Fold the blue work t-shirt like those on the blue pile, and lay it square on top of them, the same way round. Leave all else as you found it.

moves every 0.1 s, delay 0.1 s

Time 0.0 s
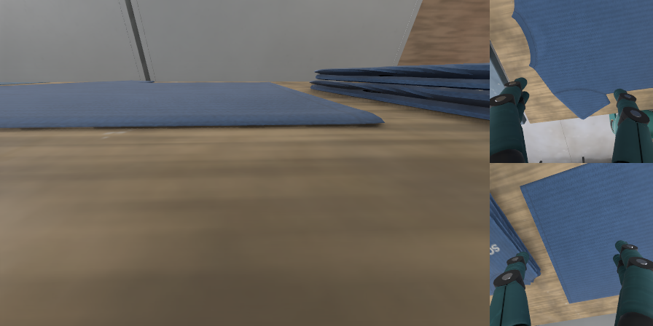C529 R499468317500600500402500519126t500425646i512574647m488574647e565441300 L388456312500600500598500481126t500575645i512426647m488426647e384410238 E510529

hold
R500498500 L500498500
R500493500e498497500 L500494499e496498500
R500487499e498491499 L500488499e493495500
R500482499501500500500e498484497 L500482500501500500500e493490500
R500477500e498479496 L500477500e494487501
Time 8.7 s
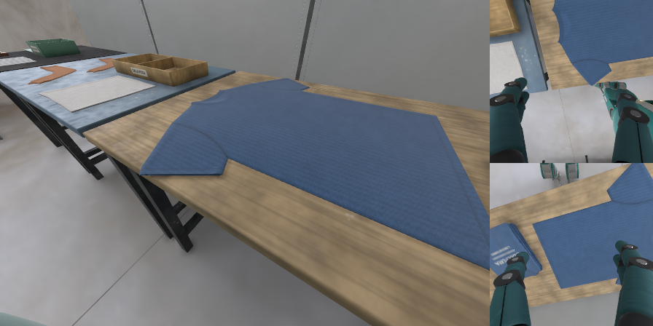C542 R541472303500600500425500566126t500425646i512574647m488574647e572446243 L440454352506600506575500434126t500575645i512426647m488426647e388435307 E541543

E420510
E446507
hold
hold
hold
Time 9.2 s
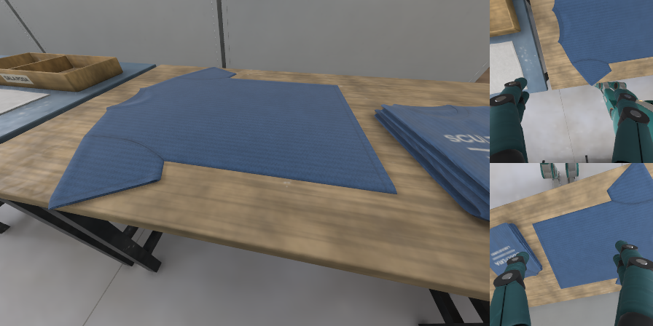C545 R516472313500600500408500540126t500425646i512574647m488574647e565445265 L405453327504600508592500461126t500575645i512426647m488426647e370435269 E523545

hold
hold
hold
R501501499500501500500t500504500i500496500m500496500 L501502498500499500500t500496500i500504500m500504500e505471477
R502503498500503500500t500512500i500488500m500488500e506498498 L501505496500495500500t500488500i500512500m500512500e513447458
R505506497501504500500e509497497 L502508494500491500500t500488500i500512500m500512500e513457465
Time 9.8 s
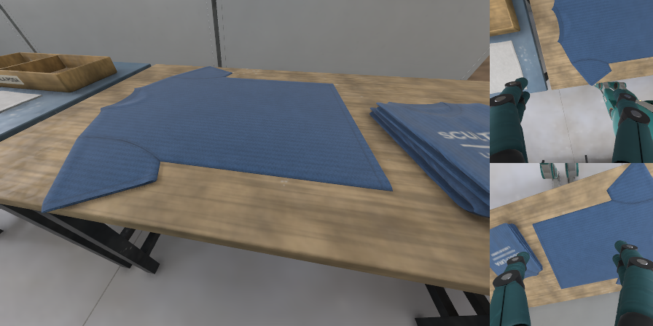C545 R516472313500600500409500540122t500430646i512569647m488569647e566445266 L404454326503600508593500464122t500570646i512431647m488431647e372423258 E522545

R506509497501506500500t500510499i500489499m500489499e511499497 L504512495500490499500t500490500i500511500m500511500e506481481
R507515499500507500500t500507499i500490499m500490499e513501497 L505517496500488499500t500493500i500511500m500511500
R508517499499508500500t500506500i500489500m500489500e515500496 L506520495500485499500t500494500i500511500m500511500
R510517497500510500500t500506500i500488500m500488500e516498494 L507522492500483499500t500494500i500511500m500511500
R511519496500511500500t500506500i500487500m500487500e517498494 L507524490500482499500t500494500i500511500m500511500
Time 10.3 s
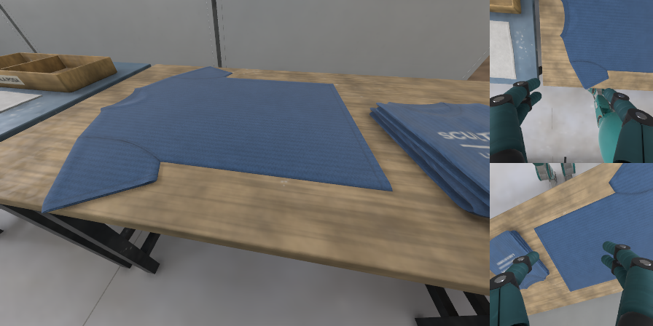C545 R520480311501600501415500553092t500443646i512551647m488551647e573444263 L407464322502600508599499489091t500557646i512449647m488449647e374417251 E522545

R512520496500511500500t500508500i500488500m500488500e518498493 L508525490500481499500t500493500i500511500m500511500
R513521496499511501500t500508500i500488500m500488500e518500493 L508527491499481499500t500492500i500511500m500511500
R513520497500511501500t500509500i500488500m500488500e516503493 L508526492499481499500t500491500i500512500m500512500
R513520497500511500500t500509500i500490500m500490500 L508526491499481499500t500491500i500511500m500511500e500500499
R512521497500511500500t500509500i500495500m500495500 L508526491499481499500t500491500i500505500m500505500e497504501
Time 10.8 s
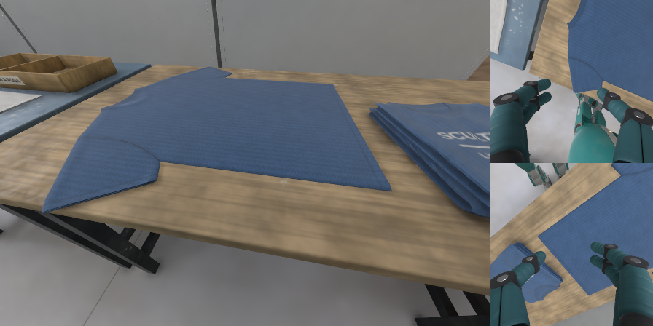C545 R527491309500600501428500569062t500455646i512534647m488534647e581445260 L411478317501600507597498524064t500546646i512465647m488465647e376414247 E522545

R512521497500511500500t500509500i500497500m500497500 L509527491499481499500t500492500i500505500m500505500e499502501
R512519496500511500500t500511500 L508526491500481499500t500489500e502497500
R512521496500511500500t500505499i500494499m500494499 L508526490500480499500t500498499i500504499m500504499
R511520497500511500500t500502500i500499500m500499500 L508524490500480500500t500491498i500509498m500509498
R512523497500511500500t500504500i500497500m500497500 L509526490499481500500t500498500i500501500m500501500
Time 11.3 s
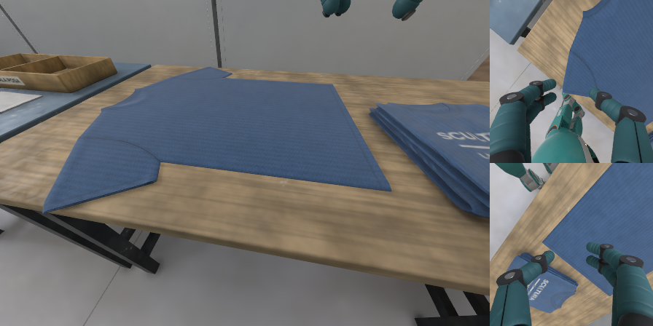C545 R533502307500600500444500583046t500465645i512529646m488529646e588452258 L416492312499600507582497557047t500535645i512471646m488471646e377413248 E522545

R512522497500511500500t500511498i500494499m500494499 L509526490499481499500t500491499i500504500m500504500
R511520497500511500500t500501500i500501500m500501500 L509525491499481499500t500499501i500496501m500496501
R512520496500511500500t500499500 L508525491499481499500
R512521496500511500500 L508525491500481499500
R512521496500511500500 L508525491500481499500t500501500
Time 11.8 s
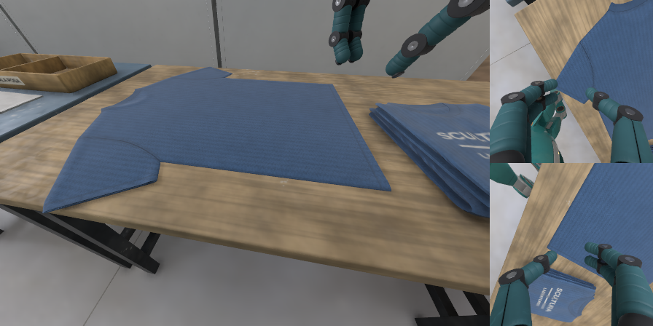C545 R539514305501600500462500592043t500469645i512529646m488529646e594458254 L420506307499600505557497582043t500531646i512470647m488470647e379413253 E522545

R512520497500511500500 L508526491499480499500
R512520497500511500500 L508526492499480499500
R512520498500511500500 L508526491499481499500
R512520498500511500500 L508525491500481499500
R512520497500511500500 L507525490500481499500
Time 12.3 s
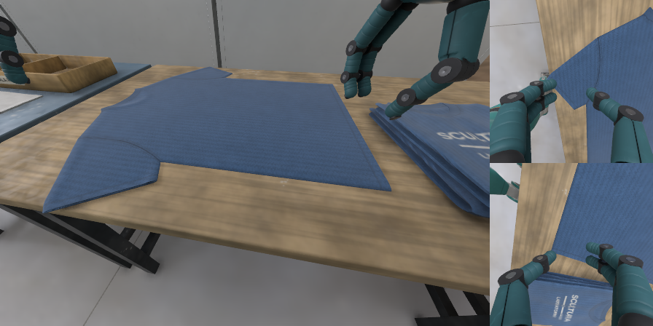C545 R546524304501600500482500598044t500468645i512530646m488530646e598464251 L424520302499600503525497597044t500531646i512470647m488470647e379417262 E522545

R512521496500511500500 L507526490500480499500
R511521496500511500500 L507527490499480499500e497518518
R511520496500511500500 L507526490499480499500e494523517
R512520496500511500500 L507526490499481499500e493526516
R512518496501510500500 L507523492500483499500e498519516
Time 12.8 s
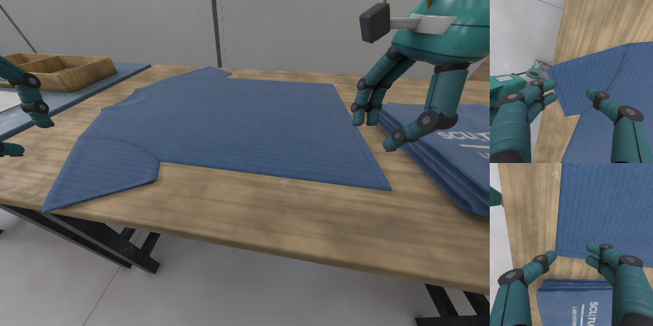C545 R552535302501600500502500600044t500468645i512530646m488530646e602469247 L428533297499600501489499599044t500532646i512470647m488470647e377427270 E522545

R511518496500509500500 L506521493500484500500e509507518
R508513498500508500500 L506517494500486500500e514498517
R506515497500507500500 L505516494499488499500e516497516
R505509498501505500500 L504511496500491499500
R504505499500503500500 L502507497500494500500
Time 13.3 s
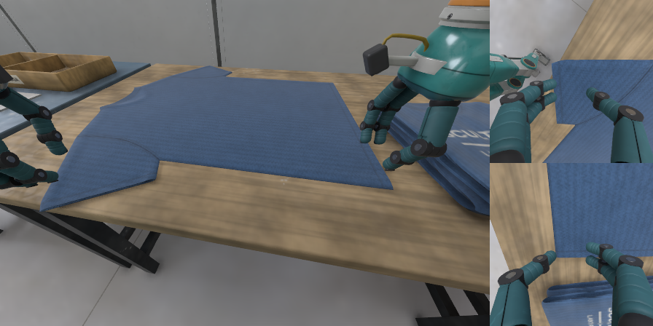C545 R556542300500600501516499599044t500468645i512530646m488530646e605473245 L431542294500600501465499594044t500531646i512470647m488470647e384427279 E522545

R502502499500502500500 L501504499
L500502500
hold
hold
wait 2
R500502500 L500501500
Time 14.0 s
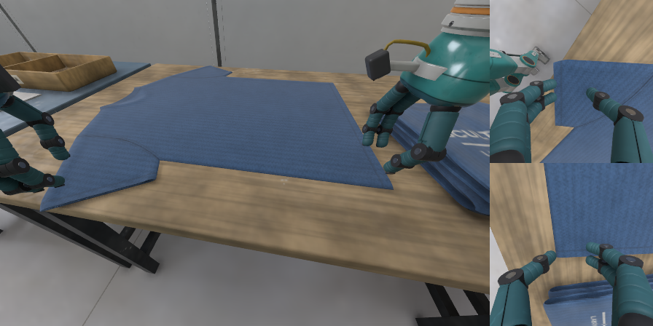C545 R557542300500600501518499598044t500468645i512530646m488530646e606473244 L431543293500600501463499593044t500531646i512470647m488470647e385427280 E522545

hold
hold
hold
hold
R500505502 L500505501
R501509503 L500510503500499500500
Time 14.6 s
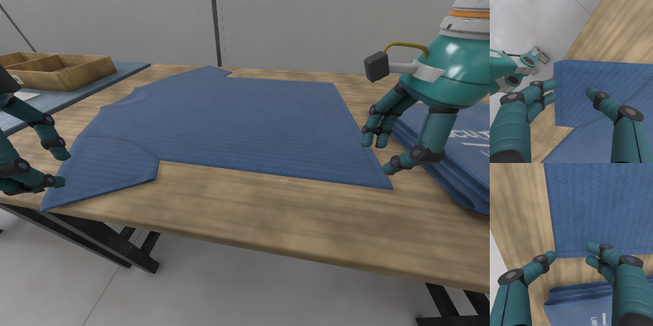C545 R557544300501600501518499598044t500468645i512530646m488530646e605474245 L431544294500600501463499593044t500532646i512470647m488470647e386427281 E522545

R501512502 L500513502
R500511501 L500512502
R500510500 L500510500500500499500
R500509500 L499508500
R499507500 L500507500
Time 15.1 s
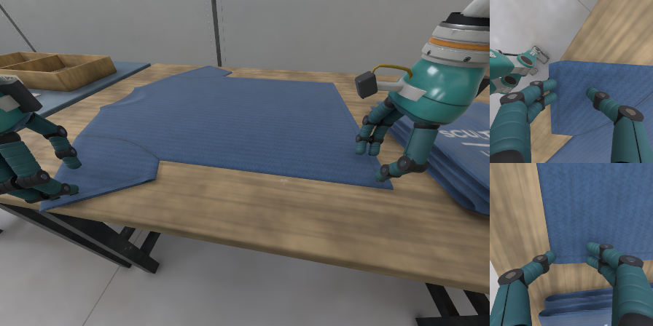C545 R557549301501600500518499598044t500468645i512530646m488530646e605477245 L431550294500600500463500593044t500531646i512470647m488470647e390429285 E522545

R499505500 L500505500
R500504500 L500504500
R500503500 L500503500
hold
hold
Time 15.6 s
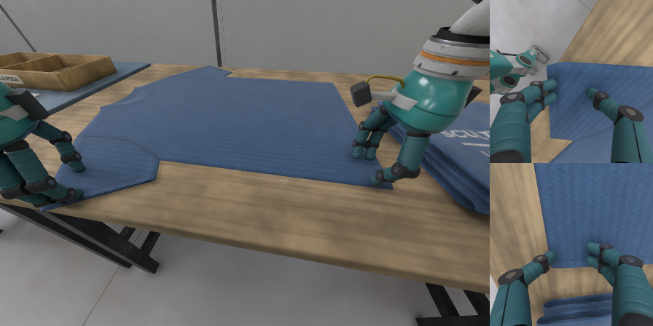C545 R557551301501600501518499598044t500468645i512530646m488530646e604478245 L431551294500600501463500593044t500532646i512470647m488470647e391430287 E522545

R500502500 L499502500
R500503501 L500503500
R500503501 L500503500
Li500499500m500499500
Ri500501501m500501501
Ri500502501 Li500498501
Rt500503501i500497501m500497501 Lt500496500i500503501m500503501
Rt500504500i500496500m500496500 Lt500495500i500504501m500504501
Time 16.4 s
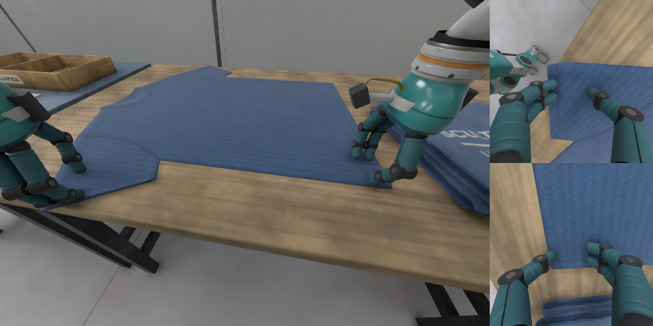C545 R557552301501600501518499598043t500468645i512529646m488529647e604479245 L431552294500600500463500593044t500532646i512471646m488471646e392430287 E522545

Rt500504500i500495500m500495500
Rt500505500i500495500m500495500 Lt500495500i500505500m500505500
Rt500505500i500495500m500495500 Lt500495500i500505500m500505500
Rt500505500i500495500m500495500 Lt500495500i500505500m500505500
Rt500505500i500495500m500495500 Lt500495500i500505500m500505500
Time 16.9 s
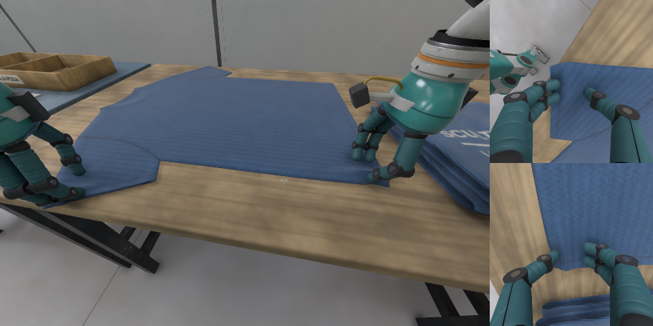C545 R557552301500600501518499598031t500475645i512523646m488523646e604479245 L431552294500600500463500593032t500526646i512476646m488476647e392430287 E522545

Rt500505500m500495500 Lt500495500i500504500m500505500
Rt500505500i500496500m500495500 Lt500495500i500504500m500505500
Rt500505500i500496500m500495500 Lt500495500i500504500m500505500
Rt500505500i500496500m500495500 Lt500495500i500504501m500504500
Rt500505500i500496500m500495500 Lt500495500i500504501m500504501
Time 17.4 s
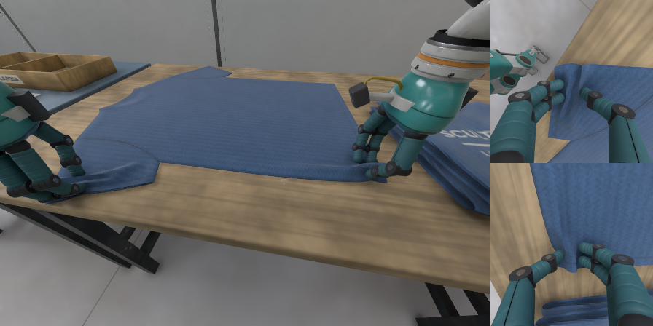C545 R557552301500600501518499598018t500482645i512518646m488517646e604479245 L431552294500600501463499593021t500520646i512482646m488483646e392430287 E522545

Rt500505500i500496500m500495500 Lt500495500i500504501m500504501
Rt500505500i500496500m500495500 Lt500495500i500505500m500505500
Rt500505500i500496500m500495500 Lt500495500i500505500m500505500
Rt500505500i500496500m500495500 Lt500495500i500505500m500505500
Rt500505500i500496500m500495500 L499503500t500495500i500504500m500505500
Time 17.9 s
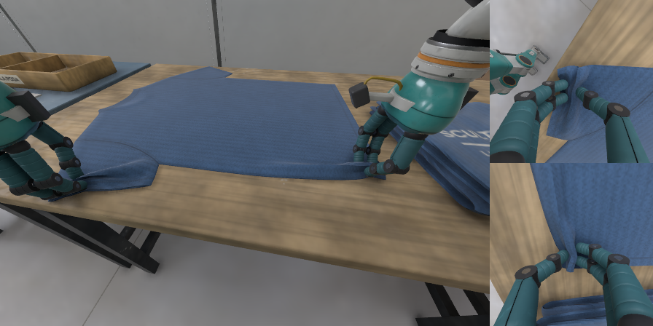C545 R557552301501600501518499598007t500489646i512514646m488512647e604478245 L431552294500600501463499593009t500514646i512488646m488489647e392430287 E522545

Rt500505500i500496500m500495500 Lt500495500i500504500m500505500
Rt500506500i500496500m500494500 Lt500500499i500504500m500505500
Rt500506499i500495500 Lt500501500i500504501m500505500
Rt500502499i500495500m500494499 Li500504501m500506500
Ri500494500m500498499 Li500505500m500505500
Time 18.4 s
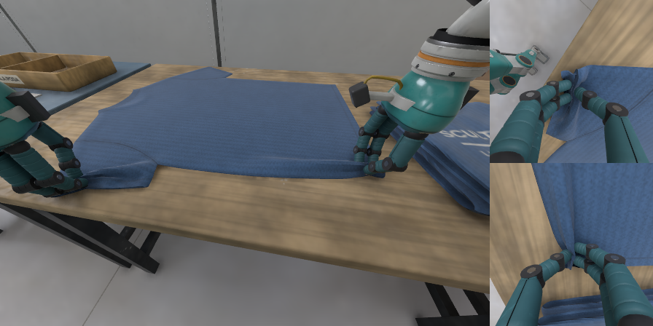C545 R557551301501600501518499598001t500492647i512511647m488509648e604478245 L431552294500600501463499593003t500513646i512493647m488494647e392430287 E522545

Ri500493499 Li500505500m500506500
Ri500495499 Li500505500
Rt500506498i500496498m500495498 Lt500495498i500502499m500503498
Rt500509496i500494497m500493497 Lt500491497i500505498m500506497
Rt500512494i500491496m500490496 Lt500487495i500507496m500508496
Rt500519490i500486493m500485493 Lt500481492i500512494m500514494
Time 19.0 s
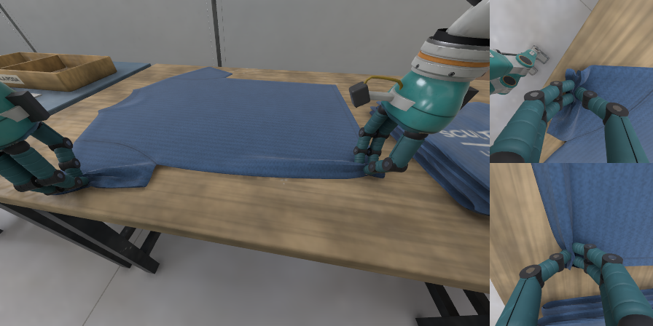C545 R557552301500600501518499598000t500492646i512508647m488508647e604478245 L431552294500600501463499593000t500513646i512497646m488497647e392430287 E522545

Rt500523487i500482491m500481491 Lt500477488i500516491m500518491
Lt500477488
Li500516492
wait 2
R500499500 L499500500
R500496500 L499497500
R501493501 L500493501
R501490501 L500490501
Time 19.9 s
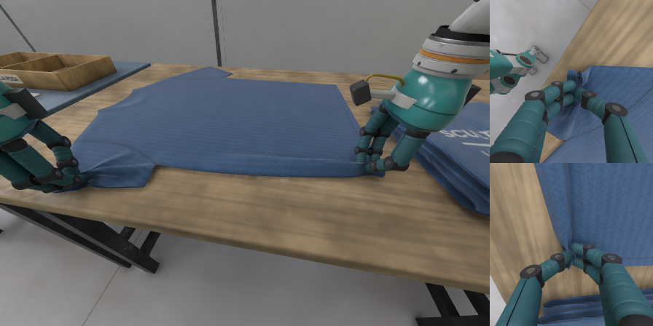C545 R557550301501600501518499598000t500493645i512507646m488507646e604478245 L431550294500600501463500593000t500512645i512498646m488498647e390429286 E522545

R500488501 L500488501
R500487501 L501487501
R500488501 L500488501
R500490500 L500490501e496496493
R500494500 L500494500
